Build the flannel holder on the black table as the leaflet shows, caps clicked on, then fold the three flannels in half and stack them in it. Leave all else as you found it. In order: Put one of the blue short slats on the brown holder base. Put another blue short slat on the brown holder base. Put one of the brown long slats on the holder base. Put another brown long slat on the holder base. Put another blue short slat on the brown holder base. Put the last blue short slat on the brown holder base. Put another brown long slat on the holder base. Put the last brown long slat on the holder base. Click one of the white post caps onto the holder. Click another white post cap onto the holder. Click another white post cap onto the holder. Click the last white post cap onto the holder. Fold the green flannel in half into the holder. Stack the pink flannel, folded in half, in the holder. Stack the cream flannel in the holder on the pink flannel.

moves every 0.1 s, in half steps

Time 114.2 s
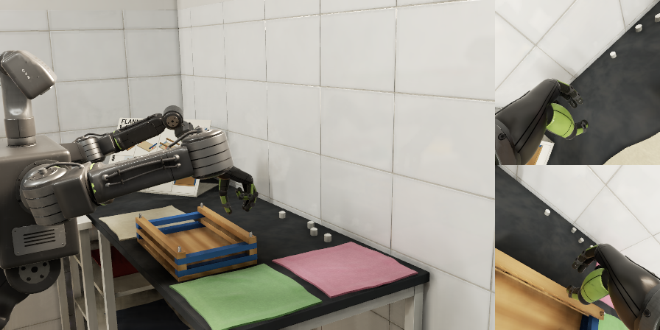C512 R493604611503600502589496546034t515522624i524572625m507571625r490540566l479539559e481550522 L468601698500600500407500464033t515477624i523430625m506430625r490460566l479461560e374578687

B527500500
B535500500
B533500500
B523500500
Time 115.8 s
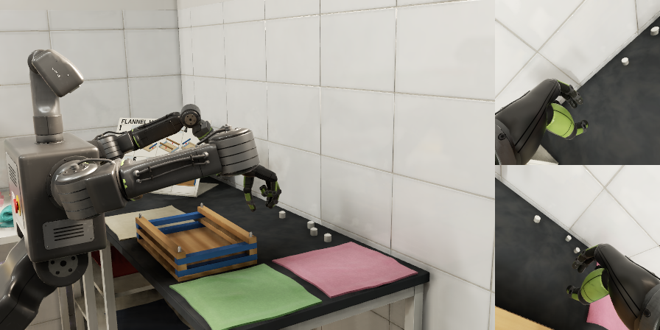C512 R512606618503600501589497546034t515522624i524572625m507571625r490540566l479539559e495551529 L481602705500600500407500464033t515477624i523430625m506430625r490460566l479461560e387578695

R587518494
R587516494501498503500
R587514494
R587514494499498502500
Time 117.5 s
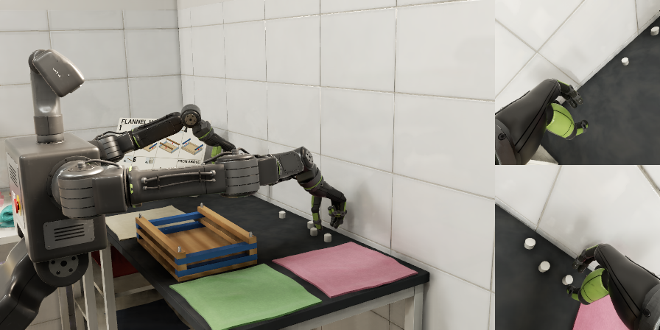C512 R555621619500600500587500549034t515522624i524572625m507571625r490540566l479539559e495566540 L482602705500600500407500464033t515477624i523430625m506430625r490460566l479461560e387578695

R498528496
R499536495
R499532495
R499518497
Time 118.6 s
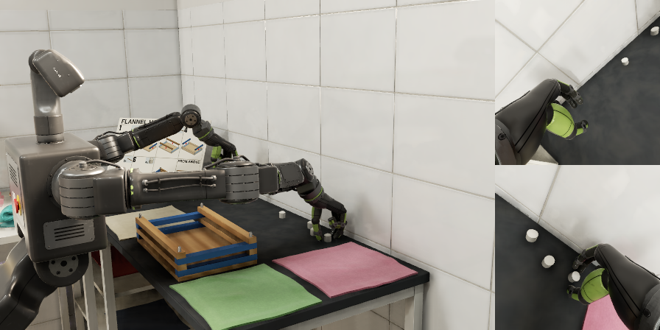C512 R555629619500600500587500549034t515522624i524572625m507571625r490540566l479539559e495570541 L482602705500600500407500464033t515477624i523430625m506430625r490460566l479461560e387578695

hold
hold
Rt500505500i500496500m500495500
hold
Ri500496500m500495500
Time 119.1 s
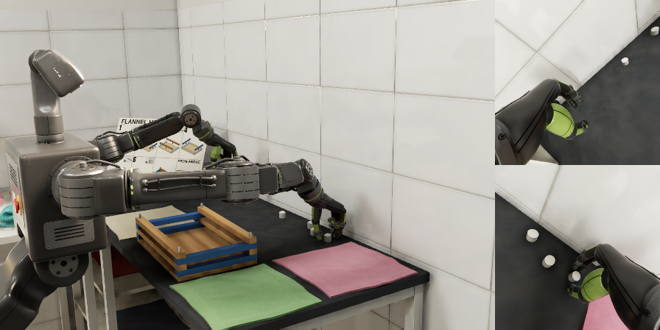C512 R555629619500600500587500549026t515526624i524568625m507567625r490540566l479539559e495570541 L482602705500600500407500464033t515477624i523430625m506430625r490460566l479461560e387578695

Rt500504500i500496500m500495500
Rt500504500i500496500m500495500
Rt500504500i500496500m500495500
Rt500504500i500496500m500495500
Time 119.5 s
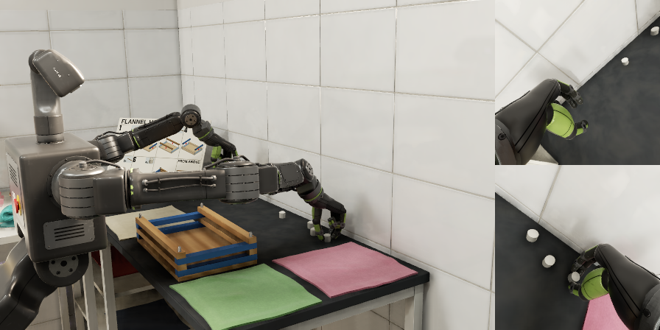C512 R555629619500600500587500549017t515530624i524563625m507561626r490540566l479539559e495570541 L482602705500600500407500464033t515477624i523430625m506430625r490460566l479461560e387578695

Rt500504500i500496500m500495500
Rt500499500i500496500m500497500
Rt500503499i500499500m500497499
Rt501513496i499496498m499494497r500500498l500500499
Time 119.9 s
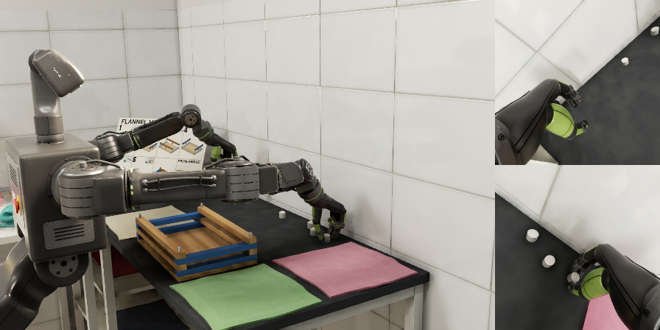C512 R555629619500600500587500549014t515531624i524561625m507558626r490540566l479539559e495570541 L482602705500600500407500464033t515477624i523430625m506430625r490460566l479461560e387578695

Rt502522493i499493497m499491495r500500497l500500497
Rt502523492i498490497m499490495l501500497
Rt501518494i499491497m500491496r500500497
Rt500513496i499492498m500493497r500500497l501501498
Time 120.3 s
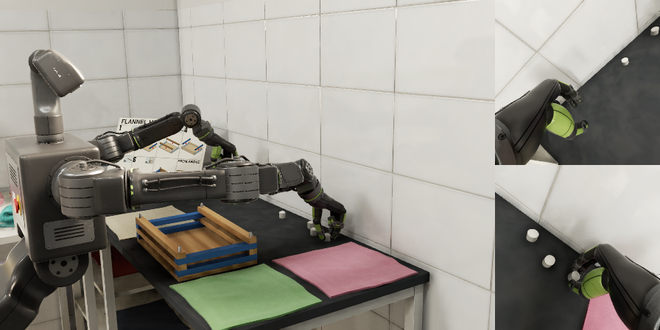C512 R555629619500600500587500549010t516534624i524561625m506558625r490540562l479539556e495570541 L482602705500600500407500464033t515477624i523430625m506430625r490460566l479461560e387578695

Rl500500498
Rr500500497l500500498
R498488496t501514495l500500498
R496474495r500501497l500501498
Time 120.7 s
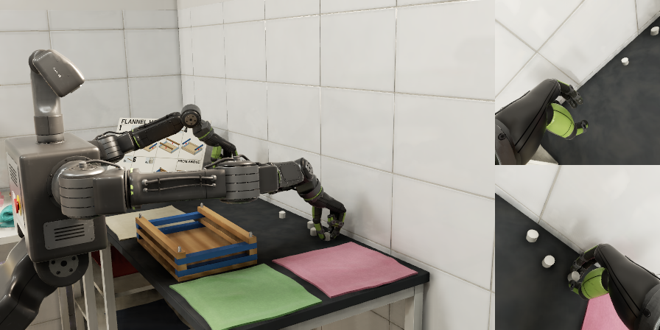C512 R554628619500600500587500549011t515533624i524561625m507558625r490540559l479540553e495569540 L482602705500600500407500464033t515477624i523430625m506430625r490460566l479461560e387578695

R494464494
R494464494
R484460488r500501498l500501499
R465456477
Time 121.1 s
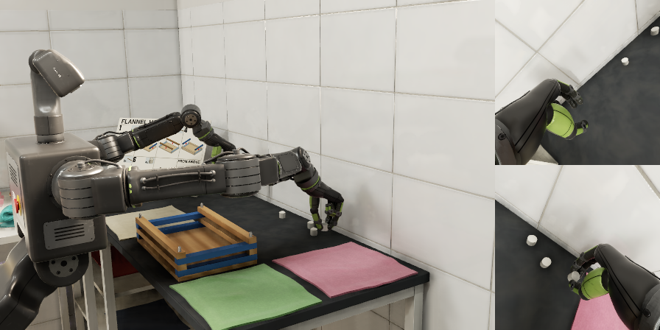C512 R552620617500600500587500549011t515534624i524561625m507558625r490541557l478541552e495565537 L482602705500600500407500464033t515477624i523430625m506430625r490460566l479461560e387578695

R455452466
R452450464t501516495i498492497m499492496r499501499l500501499
R449450465t501519493i498491496m499491495r499502499
R451452466t502521492i498489496m499490495
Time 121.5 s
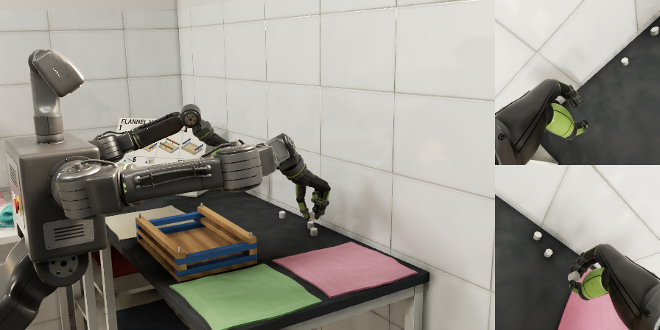C512 R541610609501600500587499549010t515534624i524560625m506557625r490543556l478542551e496558525 L482602705500600500407500464033t515477624i523430625m506430625r490460566l479461560e387578695

R447460461i498490496
R435474454
R427486447
R425490446e487484441
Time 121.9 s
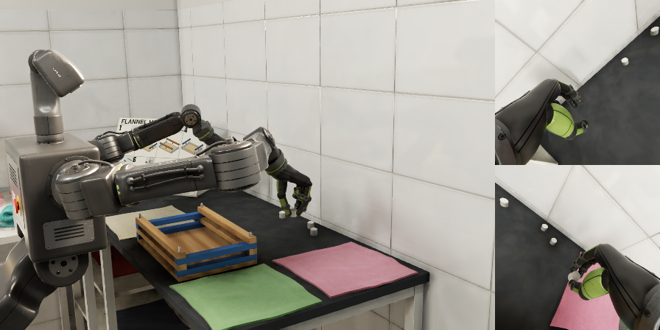C512 R528605599501600500587499549010t515534624i524560625m506557625r490543555l478542551e495554512 L482602705500600500407500464033t515477624i523430625m506430625r490460566l479461560e387578695

R427490447e485484444
R426488448e485494447
R424488447e483496450
R424488447
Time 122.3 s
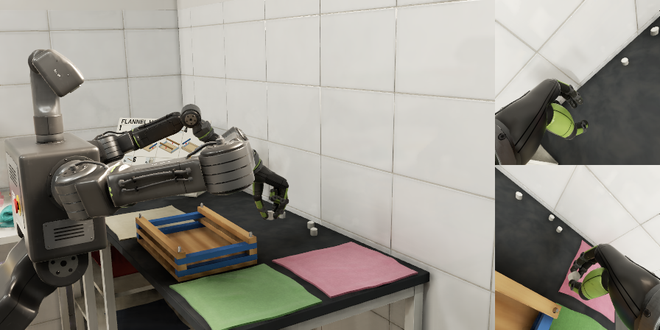C512 R512602588501600500587499549010t515534624i524560625m506557625r490543555l478542551e491552499 L482602705500600500407500464033t515477624i523430625m506430625r490460566l479461560e387578695

R430496453
R439506461
R459510475
R480506490t501516494i498491497m500492496
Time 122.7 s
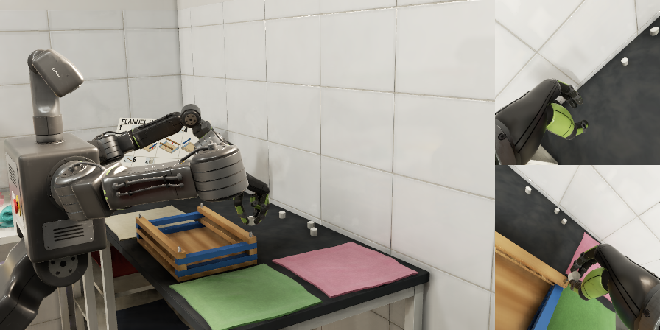C512 R501604581500600500587499549010t515534624i524560625m506557625r490543555l478542551e488553492 L482601705500600500407500464033t515477624i523430625m506430625r490460566l479461560e387578695

R495502497499500502500t501514495i498492497m500493497
Rt500513496i498492498
R498498499
hold
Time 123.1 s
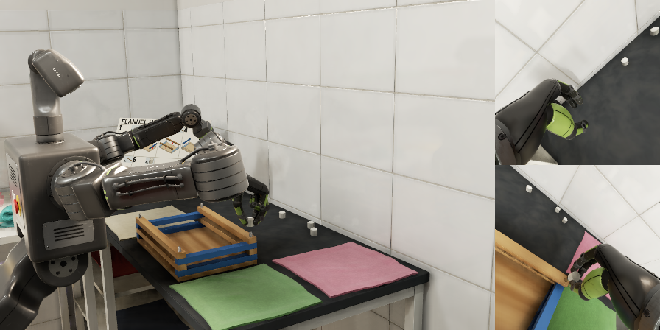C512 R501604581500600500587500548011t515533624i523560625m506557625r490543555l478542551e488553491 L482602705500600500407500464033t515477624i523430625m506430625r490460566l479461560e387578695

hold
R497498501
hold
hold
hold
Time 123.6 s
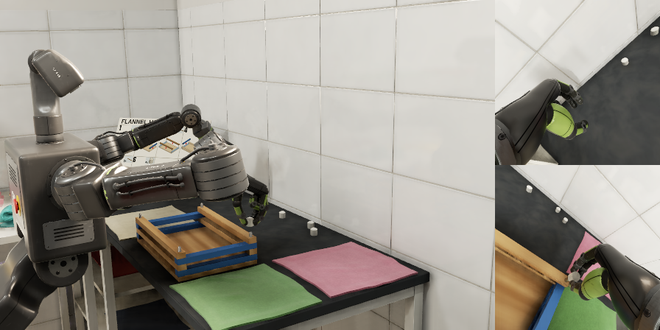C512 R501604581500600500587500549011t515533624i523560625m506557625r490543555l478542551e488553492 L482602705500600500407500464033t515477624i523430625m506430625r490460566l479461560e387578695

R498504499
R497512501
R497516501
R498514499
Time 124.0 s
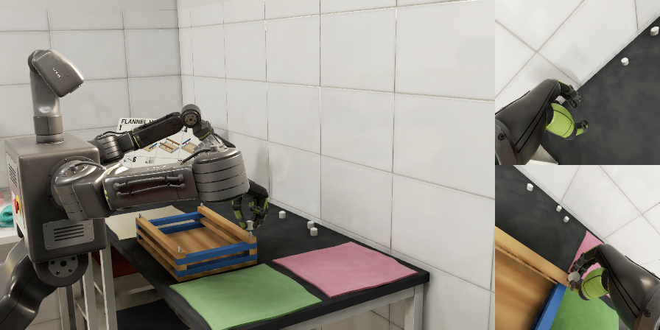C512 R501607581500600500587500549011t515533624i523560625m506557625r490543555l478542551e489554492 L482602705500600500407500464033t515477624i523430625m506430625r490460566l479461560e387578695

R498508499m500494497
hold
R498498499
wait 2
R498500499
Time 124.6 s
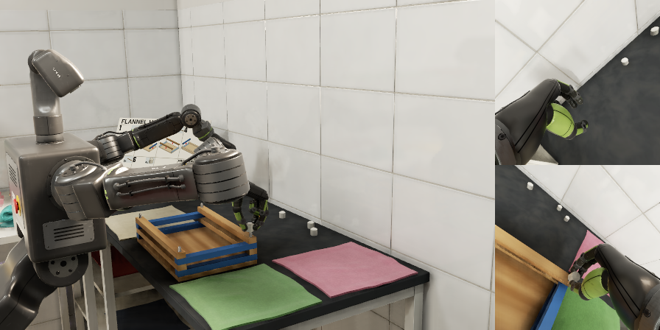C512 R501607581500600500587500549011t515533624i523560625m506558625r490543555l478542551e489555492 L482602705500600500407500464033t515477624i523430625m506430625r490460566l479461560e387578695

R500504500
R498506499
R498506499
R498506499
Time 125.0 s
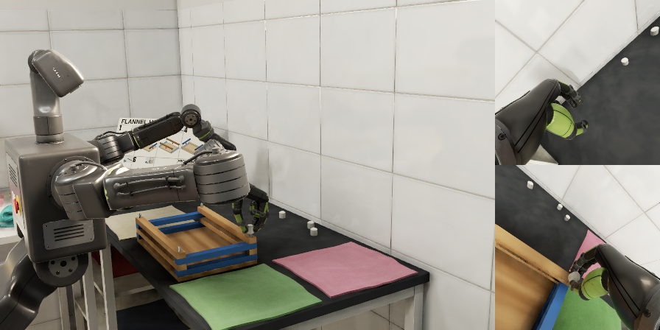C512 R501609581500600500587500549011t514533624i523560625m506558625r490543555l478542551e489555492 L482602705500600500407500464033t515477624i523430625m506430625r490460566l479461560e387578695

R498508499
R498508499t502516494i499491496m500493497
R497506501t502514496i499492497m500494498
hold
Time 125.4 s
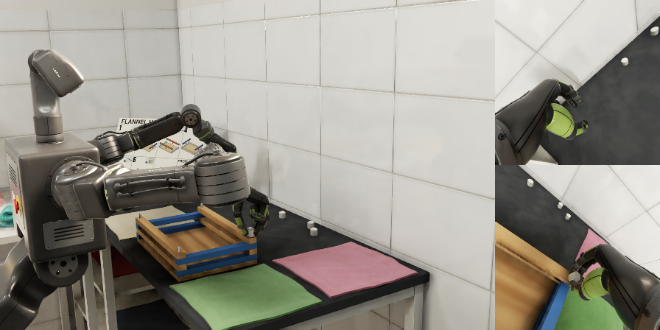C512 R501611581500600500587500548010t514533624i524560625m506558625r490543555l478542551e489556492 L482602705500600500407500464033t515477624i523430625m506430625r490460566l479461560e387578695

Rt502515495i498492497m500493497
Rt503518494i498491497m500492497
Rt503520493i498490496m500491496
R497500501t504521492i498489496m500490496
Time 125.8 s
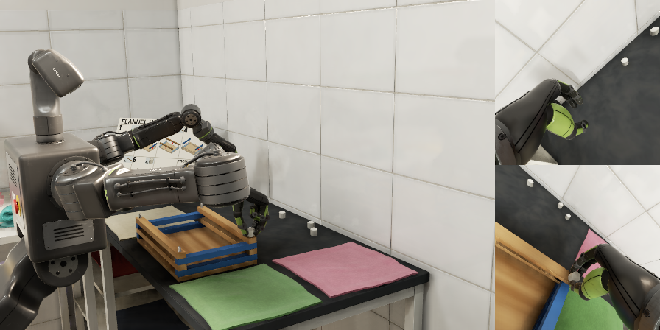C512 R501611581500600500587500548010t514534624i524560625m506558625r490543555l478542551e489556492 L482602705500600500407500464033t515477624i523430625m506430625r490460566l479461560e387578695

R497502501
R497506501
R497510501
R497512501
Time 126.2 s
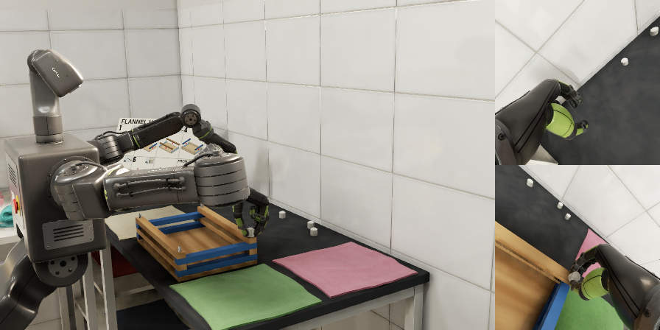C512 R501611581500600500587500548010t514534624i524560625m507558625r490543555l478542551e489556492 L482601705500600500407500464033t515477624i523430625m506430625r490460566l479461560e387578695

R497514501
R496516500
hold
hold
R496508500
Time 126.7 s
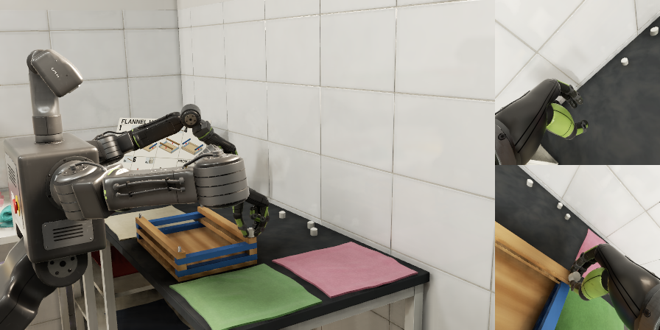C512 R501611581501600500587499548010t514533624i524559624m507558625r490543555l478542551e489557492 L482601705500600500407500464033t515477624i523430625m506430625r490460566l479461560e387578695

R496502500
R496496502
R496490502
R495490501
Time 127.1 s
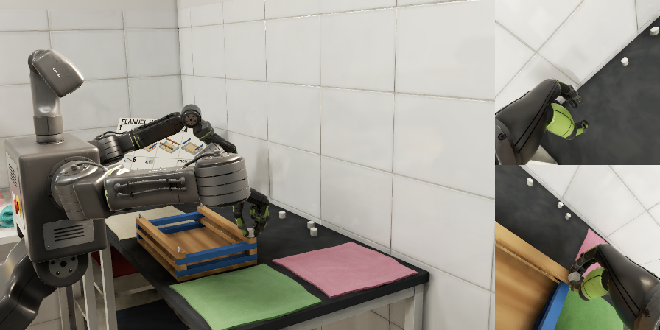C512 R501611581500600500588501548010t514533624i524559625m507558626r490543555l478542551e489556493 L482602705500600500407500464033t515477624i523430625m506430625r490460566l479461560e387578695

hold
hold
R496494502t502511497i499495498m499494497
R496496502t500499500i500499500m500499500
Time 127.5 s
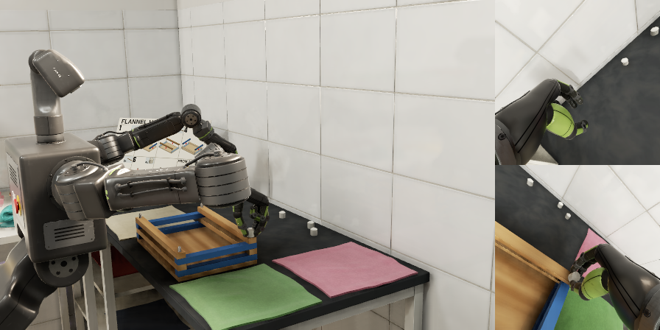C512 R501611581500600500587500548011t514533624i524560625m506558626r490543555l478542551e489556492 L482601705500600500407500464033t515477624i523430625m506430625r490460566l479461560e387578695

Rt500498500i500502500m500502500
R497492501t500496500i500504500m501505500
R497474501t501491500i500511500m500514500r500499502l500499501
R497456501t501490500i500512500m500515499r501496504l501497503
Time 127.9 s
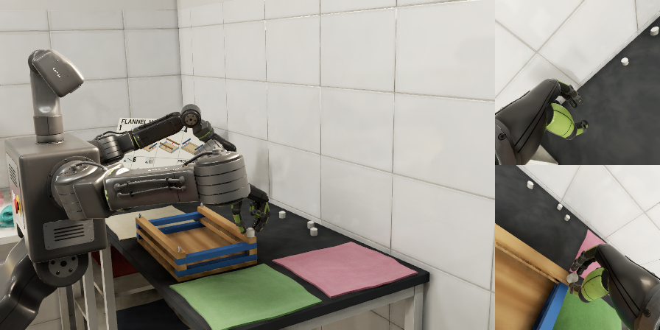C512 R501607581500600500587500549027t514526624i524568625m507568626r490542557l478541551e489556492 L482602705500600500407500464033t515477624i523430625m506430625r490460566l479461560e387578695

R497466501t501494500i500507500m499509499r500499505l500499504
Ri500501500m500501499r500499503l500500505
Rm500498500r500501505l501499504
Rl501499504
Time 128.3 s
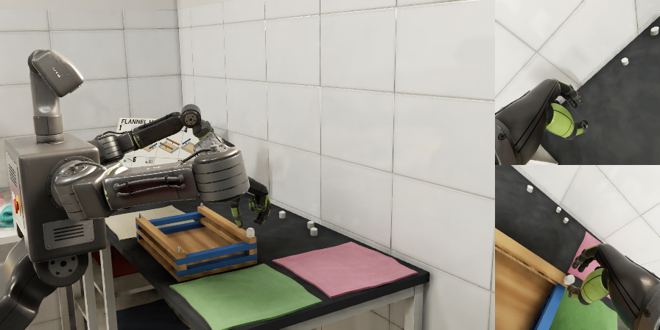C512 R501605581500600500587500549035t515522624i524571625m507572625r490541562l478540557e489554492 L482602705500600500407500464033t515477624i523430625m506430625r490460566l479461560e387578695

Rl501499503
R498498499r500500502
R510496511e504492509
R531496530r500499501e511488532
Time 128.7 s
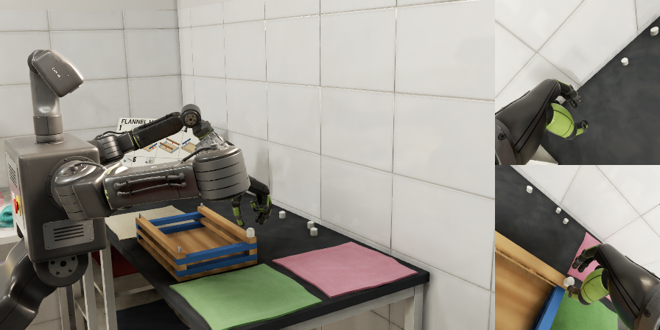C512 R503604583500600500587500548034t515522624i524571625m507572625r490541565l479539559e489553493 L482601705500600500407500464033t515477624i523430625m506430625r490460566l479461560e387578695

R547494547r500499501
R550496553
R550500553
R549508555
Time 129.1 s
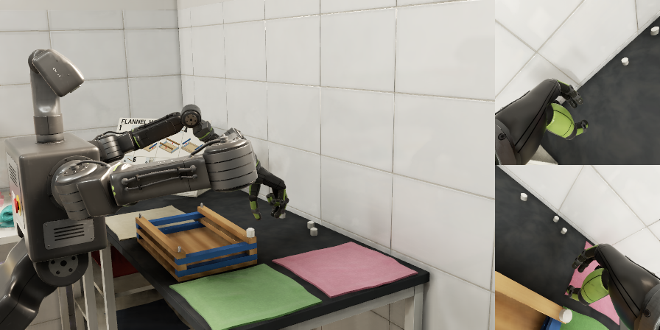C512 R514605595499600499587501549034t515522624i524571625m507572625r490540566l479539559e493552504 L482602705500600500407500464033t515477624i523430625m506430625r490460566l479461560e387578695

R548514557
R549516558
R549516558
R551516559
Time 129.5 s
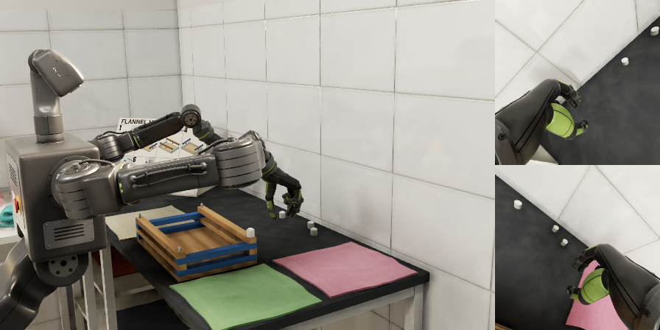C512 R524609608499600499587501549034t515522624i524571625m507572625r490540566l479539559e495554518 L482602705500600500407500464033t515477624i523430625m506430625r490460566l479461560e387578695

R549516558
R549516558
R549516558
R551514559
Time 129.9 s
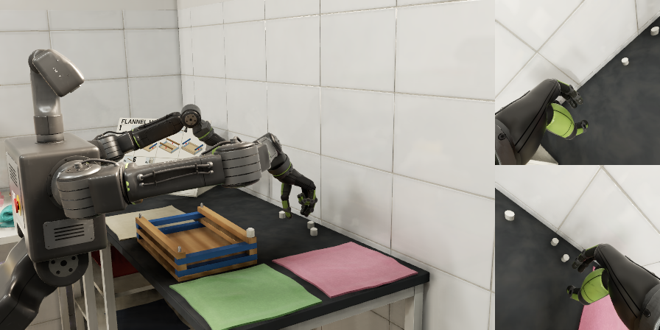C512 R535613622499600499587501549034t515522624i524571625m507572625r490540566l479539559e495558533 L482602705500600500407500464033t515477624i523430625m506430625r490460566l479461560e387578695

R546520551
R538530537
R536538526
R533540522
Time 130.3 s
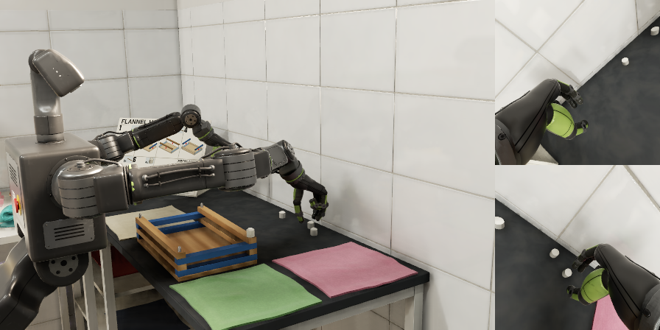C512 R544620630499600499587501549034t515522624i524571625m507572625r490540566l479539559e493564546 L482602705500600500407500464033t515477624i523430625m506430625r490460566l479461560e387578695

R524538519
R511532509
R503528499
R499526497
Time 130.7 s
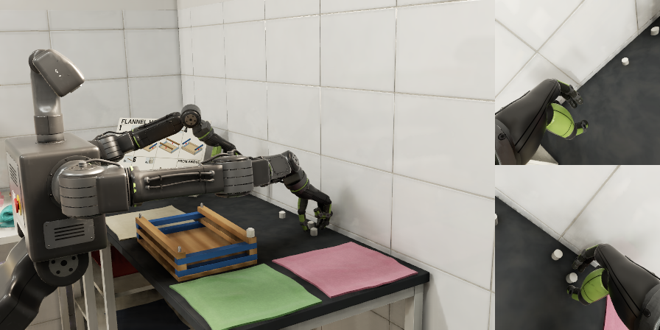C512 R547627633500600500587501549034t515522624i524571625m507572625r490540566l479539559e492569551 L482602705500600500407500464033t515477624i523430625m506430625r490460566l479461560e387578695

R499520497
R499508497
hold
hold
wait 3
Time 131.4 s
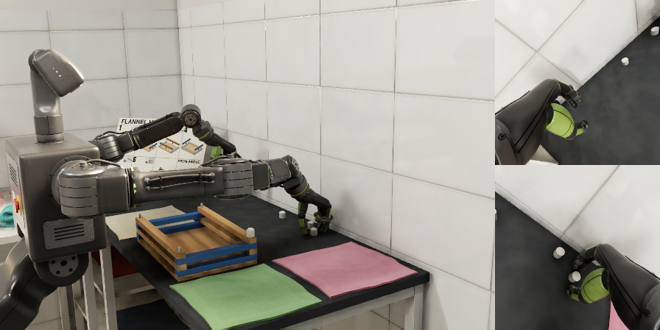C512 R547630633500600500587500549034t515522624i524571625m507572625r490540566l479539559e491570552 L482602705500600500407500464033t515477624i523430625m506430625r490460566l479461560e387578695

R500496496
hold
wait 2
Rt500504500i500496500m500495500
hold
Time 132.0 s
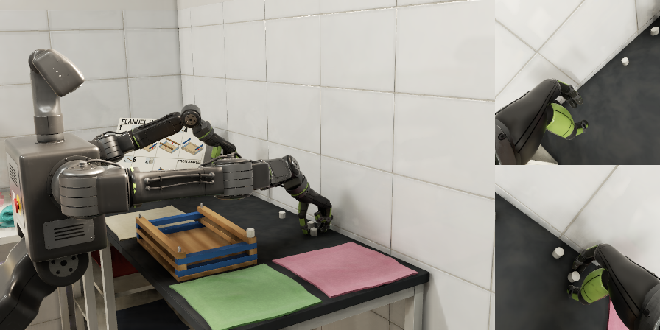C512 R547629632500600500587500549033t515523624i524570625m507571625r490540566l479539559e492570551 L482602705500600500407500464033t515477624i523430625m506430625r490460566l479461560e387578695

Rt500504500m500495500
Rt500503500i500496500m500495500
Rt500503500m500495500
Rt500503500i500496500m500495500
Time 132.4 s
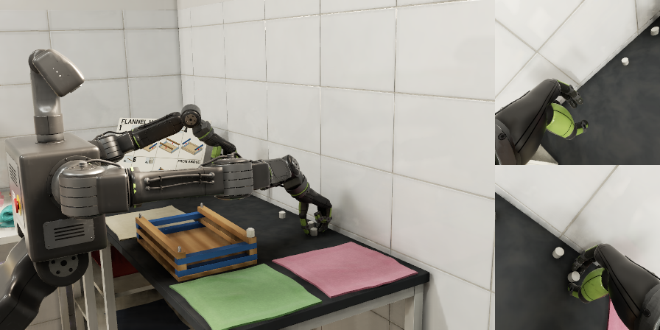C512 R547629632500600500587500549022t515527624i524565625m507564625r490540566l479539559e492570551 L482602705500600500407500464033t515477624i523430625m506430625r490460566l479461560e387578695

Rt500503500i500496500m500495500
Rt500504500i500496500m500495500
Ri500496500m500495500
Rt500499500i500496500m500495500
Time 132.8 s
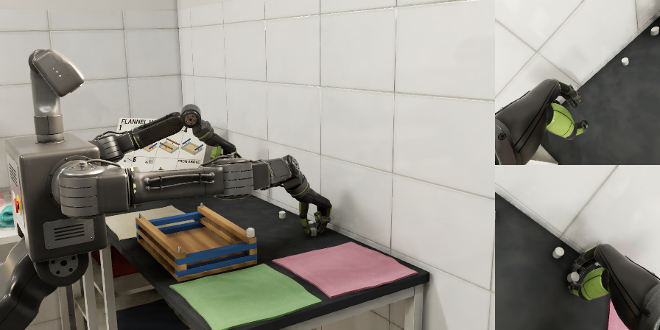C512 R547629632500600500587500549014t515530624i524561625m507559626r490540566l479539559e492570551 L482602705500600500407500464033t515477624i523430625m506430625r490460566l479461560e387578695

R498498496t500503499i499499500m500498499
Rt501513496i499496498m499496497r500500498l500500498
Rt502522493i498493497m499493496r500500497
Rt502523492i498491496m499491495l501500497
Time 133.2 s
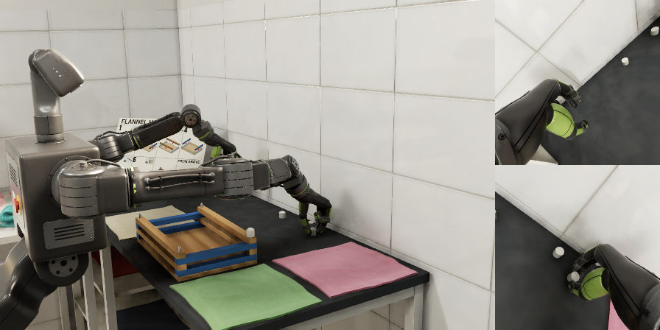C512 R547629632500600500587500549011t515533623i524560625m506557625r490540564l479539558e492570551 L482602705500600500407500464033t515477624i523430625m506430625r490460566l479461560e387578695

Rt502520493i498489496m500490495r500500497
R498490496i498487495m500492496r500500497l501501497
R496476495i498487496
R495464497r500500497l500500498
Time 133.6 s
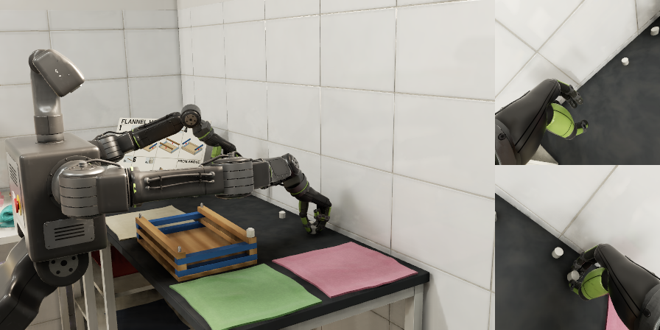C512 R546627632500600500587500548009t516534623i524561625m506556624r491540561l479540555e492569551 L482602705500600500407500464033t515477624i523430625m506430625r490460566l479461560e387578695

R495462497l500500498
R482460499t501518493r500501497l500500498
R457454505
R441452509
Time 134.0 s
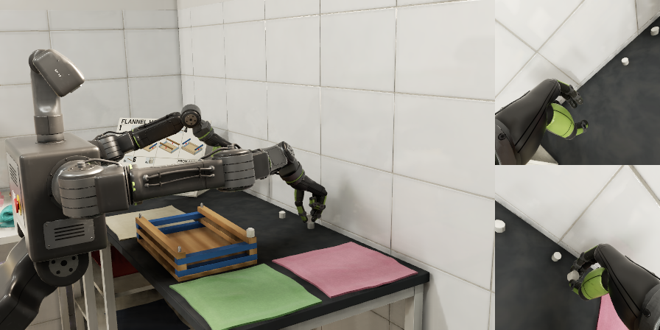C512 R542619633500600500587500548009t516534623i524561625m506556624r491541558l479540553e493564548 L482602705500600500407500464033t515477624i523430625m506430625r490460566l479461560e387578695

R435452510t501518494i498487495r499501499l500501499
R435452510
R437452511
R433460514499498502500m499492497r500501499l500501499
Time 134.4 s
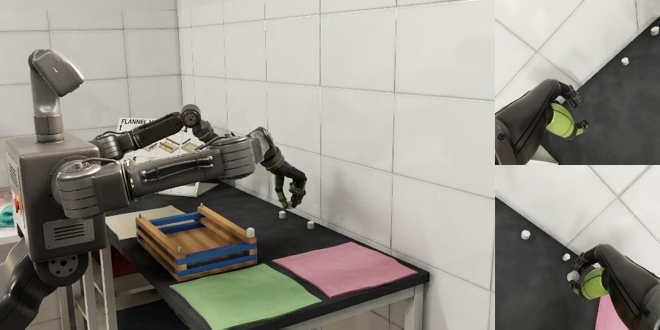C512 R528609635500600500588500548009t515534624i524560625m506556624r490542557l479541552e492557547 L482602705500600500407500464033t515477624i523430625m506430625r490460566l479461560e387578695

R424474517499494502500
R419486519500492500500
R418488520500490500500
R419490521500490500500
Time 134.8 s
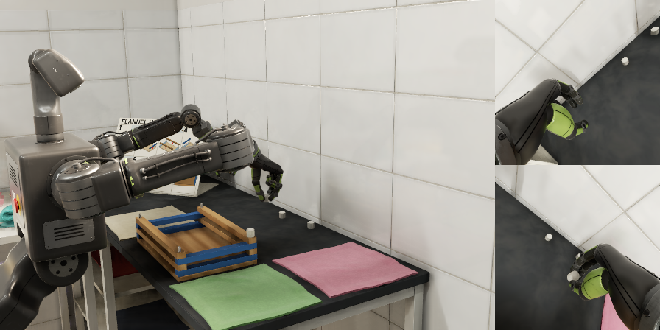C512 R511605639500600500585500553008t514534624i524560625m506555624r490542556l478542551e491553548 L482602705500600500407500464033t515477624i523430625m506430625r490460566l479461560e387578695

R419488521502490501500e488482523
R419488521499490502500
R419490521499490502500
R419490521500492500500
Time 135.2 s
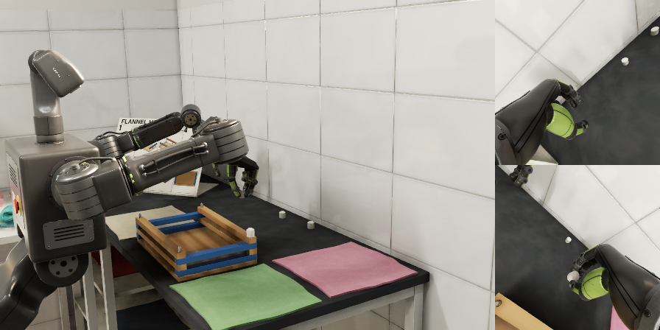C512 R494603644500600500581500559008t514534624i524560625m506555624r490542556l478542551e488549553 L482602705500600500407500464033t515477624i523430625m506430625r490460566l479461560e387578695

R419490521500492500500
R418490523500490500500
R419488521502490501500
R425496516501492503500
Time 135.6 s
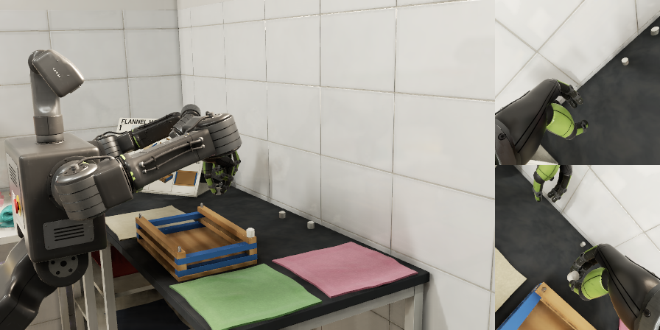C512 R476601649500600500576500564008t514534624i524560625m506555624r490542556l478542551e484547560 L482602705500600500407500464033t515477624i523430625m506430625r490460566l479461560e387578695

R431508505t503519493i497487495m500494497r500501500
R452514499500500500500
R477508495
R495500497
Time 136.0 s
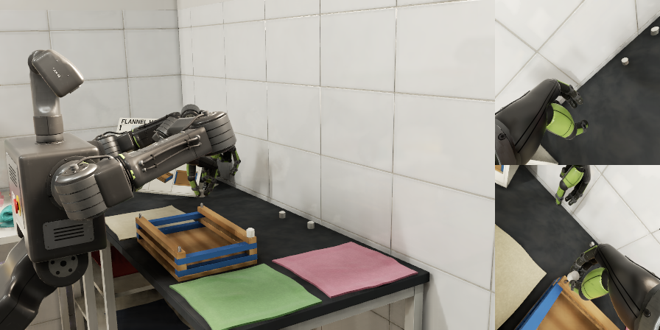C512 R466603650500600500576500565008t515534624i524560625m506555624r490543556l478542551e482546565 L482602705500600500407500464033t515477624i523430625m506430625r490460566l479461560e387578695

hold
hold
R499504497
R499508495
